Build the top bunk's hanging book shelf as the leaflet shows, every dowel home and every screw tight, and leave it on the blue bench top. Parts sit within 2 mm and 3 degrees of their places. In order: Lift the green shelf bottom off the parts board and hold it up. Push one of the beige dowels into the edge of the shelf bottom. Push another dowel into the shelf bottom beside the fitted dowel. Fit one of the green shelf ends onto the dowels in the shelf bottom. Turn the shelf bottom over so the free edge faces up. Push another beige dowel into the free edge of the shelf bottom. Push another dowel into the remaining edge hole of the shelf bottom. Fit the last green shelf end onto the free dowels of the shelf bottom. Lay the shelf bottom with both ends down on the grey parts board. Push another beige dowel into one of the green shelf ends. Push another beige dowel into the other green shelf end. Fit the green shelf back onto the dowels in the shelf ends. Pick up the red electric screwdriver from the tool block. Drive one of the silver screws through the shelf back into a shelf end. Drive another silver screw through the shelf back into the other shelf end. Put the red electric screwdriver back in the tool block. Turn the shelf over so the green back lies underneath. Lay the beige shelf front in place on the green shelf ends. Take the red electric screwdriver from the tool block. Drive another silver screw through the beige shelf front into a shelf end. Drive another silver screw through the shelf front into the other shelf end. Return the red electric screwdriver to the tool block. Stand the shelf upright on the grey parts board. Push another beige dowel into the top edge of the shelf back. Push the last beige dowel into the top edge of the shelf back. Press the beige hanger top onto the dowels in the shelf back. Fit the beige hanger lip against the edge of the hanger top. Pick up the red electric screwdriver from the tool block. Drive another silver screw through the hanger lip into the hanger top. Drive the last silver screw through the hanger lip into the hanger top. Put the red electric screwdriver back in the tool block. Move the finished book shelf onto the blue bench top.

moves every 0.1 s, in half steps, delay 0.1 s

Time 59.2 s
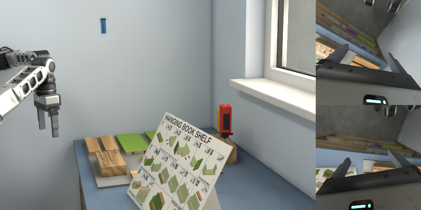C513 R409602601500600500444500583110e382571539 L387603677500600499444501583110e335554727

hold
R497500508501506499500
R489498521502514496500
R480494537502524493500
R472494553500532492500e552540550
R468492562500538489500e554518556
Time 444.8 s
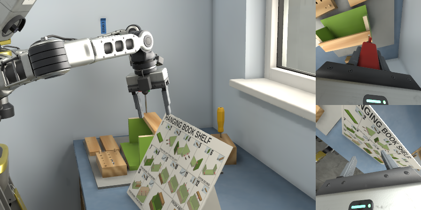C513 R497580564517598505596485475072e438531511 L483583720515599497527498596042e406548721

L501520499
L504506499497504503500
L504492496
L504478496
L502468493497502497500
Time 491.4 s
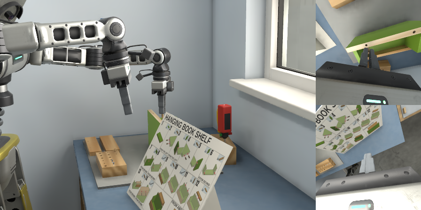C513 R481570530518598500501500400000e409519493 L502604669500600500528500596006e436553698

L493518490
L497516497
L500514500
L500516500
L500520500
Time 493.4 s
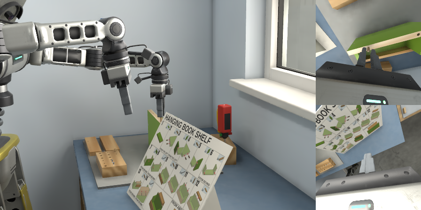C513 R481570530518598500501500400000e409519493 L501606667500600500528500596014e436553698

hold
L501500501500500500486
hold
L500500500
hold
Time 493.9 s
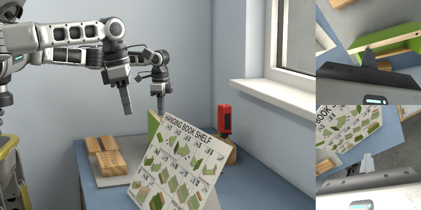C513 R481570530518598500501500400000e409519493 L501605667500600500528500596000e436553698

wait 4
L500502500
L497512500
L497522500
L496528501
L496536501
L494546503
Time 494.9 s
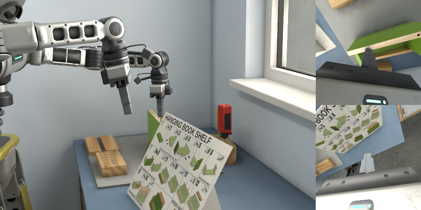C513 R481570530518598500501500400000e409519493 L500607667501600500528500596000e435554699

L491552502
L491560502
L488566505
L488562505
L490558507
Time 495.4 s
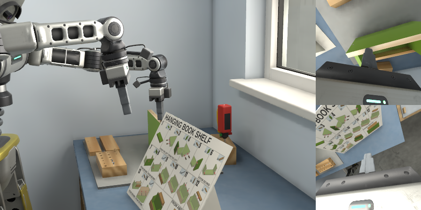C513 R480570529518598500501500400000e409519493 L500610667503600500528499596000e435556699

R508504503 L506506503500500503514
L505506506500500503505
hold
hold
hold
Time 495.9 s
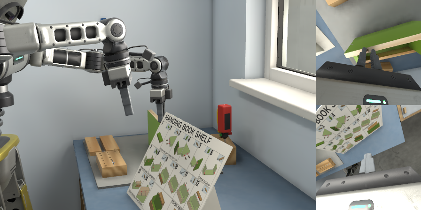C513 R481570530518598500501500400000e409519493 L501611668502600499528500596014e435556699

hold
hold
hold
L500482500500500500513
L494466500500500500517
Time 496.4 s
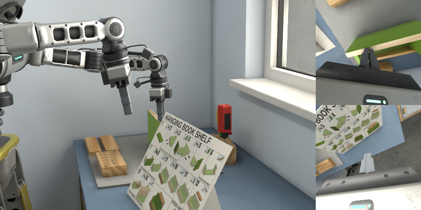C513 R481570530518598500501500400000e409519493 L501610667502600499528500596013e435555699

L469478502
L439514505
L422540507
L416548506e452518557
L412552508500500503500e450520552
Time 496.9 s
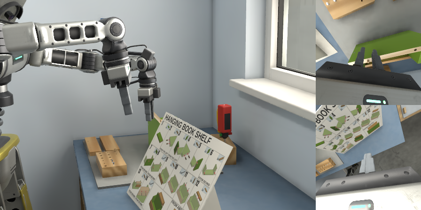C513 R481570530518598500501500400000e409519493 L485613669503600500528499596022e426558712

L412552508e451520545
L413554506500500503500
L413552506
L413550506500500503500
L421548505
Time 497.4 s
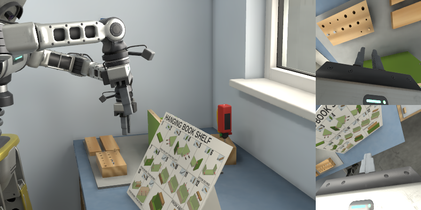C513 R481570530518598500501500400000e409519493 L462627671501600500528499596022e412563723

L446546503
L473542503
L490526501
hold
hold
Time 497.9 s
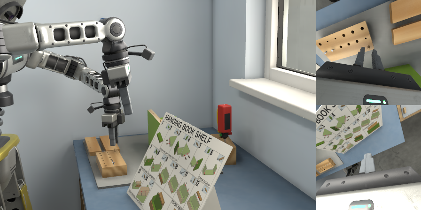C513 R481570530518598500501500400000e409519493 L454635671501600500528500596022e408565725

hold
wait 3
L501514501
L501526501
L500532503
L500528503
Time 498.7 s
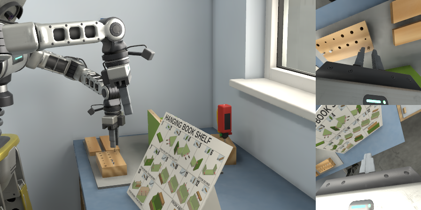C513 R481570530518598500501500400000e409519493 L454638671501600500528500596022e408567724

hold
L500504500
hold
L500500500500498500478
hold
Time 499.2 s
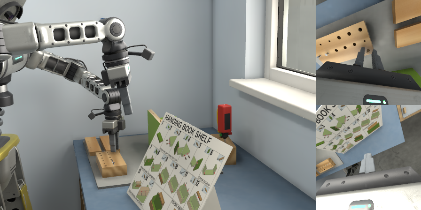C513 R481570530518598500501500400000e409519493 L454641672501600500528500596010e408568724

L500500500500500500500
hold
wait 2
L500490500
L500470500
L504452502
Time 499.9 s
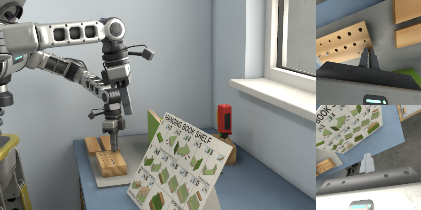C513 R481570530518598500501500400000e409519493 L454640672501600500528500596006e408567724

L507448505
L519448518e504474507
L542450537e508470506
L560450551
L566448556
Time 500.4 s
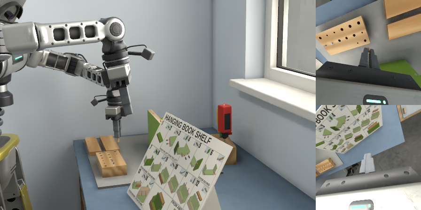C513 R481570530518598500501500400000e409519493 L461626677501600500528500596006e409560726

L567446558
L567446558
L567446558501500501500
L568448559
L567448558
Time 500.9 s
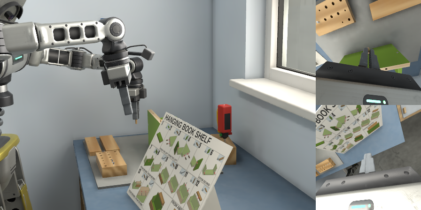C513 R481570530518598500501500400000e409519493 L479611693499600500528500596006e415555723

L566448556
L553464546
L533494530
L515512513
hold
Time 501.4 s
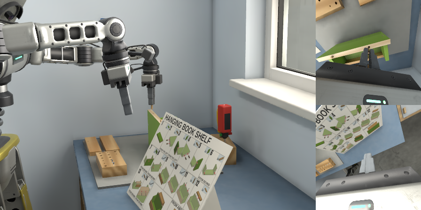C513 R481570530518598500501500400000e409519493 L492604704499600500528500596006e422552718

L501502501
L500500500
hold
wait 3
L500508497
L500516494
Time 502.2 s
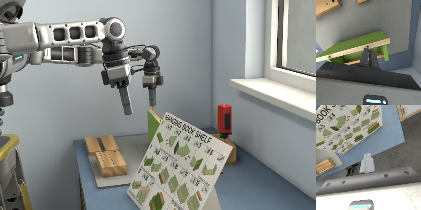C513 R481570530518598500501500400000e409519493 L492605704500600500528500596006e422552718

L502518496
L501514499
L500512500
L500514500
L501518499
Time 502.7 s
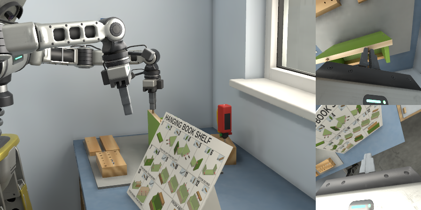C513 R481570530518598500501500400000e409519493 L492608704500600500528500596006e422554718

L501524499
hold
L500516500500500500515
L500516500500500500508
L500510500
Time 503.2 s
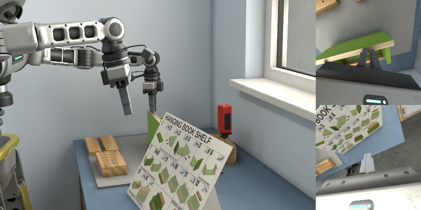C513 R481570530518598500501500400000e409519493 L492612704500600500528500596014e422555717

hold
hold
hold
L500498500
L500486500
L500474500e503482503
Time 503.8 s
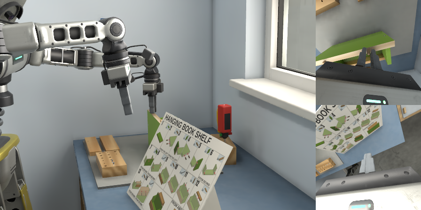C513 R481570530518598500501500400000e409519493 L492610704500600500528500596014e422555718

L500470500
L500474500
L500486500
L500494500
hold
